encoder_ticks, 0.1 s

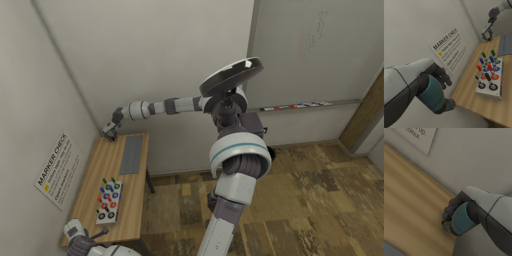R joints 56 41 -42 45 67 -45 -18, 846 -543 834, 0 -1 -100, 99 13 0, 9, tips 21 42 154, 34 70 155, 9 72 155. L joints 42 50 -28 95 78 -54 -25, 742 295 1048, 24 -18 -95, -69 66 -30, 40, tips 21 -28 153, 34 -88 154, 9 -88 154. Torso joints 567. Base. Camera 189 689 2056, -1 -72 -69, -100 6 -5
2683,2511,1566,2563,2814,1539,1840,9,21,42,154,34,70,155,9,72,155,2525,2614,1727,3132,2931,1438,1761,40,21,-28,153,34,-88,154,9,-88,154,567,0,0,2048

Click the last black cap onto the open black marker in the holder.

2683,2511,1566,2563,2814,1539,1839,0,22,52,151,33,65,154,9,72,154,2526,2614,1727,3132,2931,1438,1761,40,21,-28,153,34,-88,155,9,-87,154,567,0,0,2048
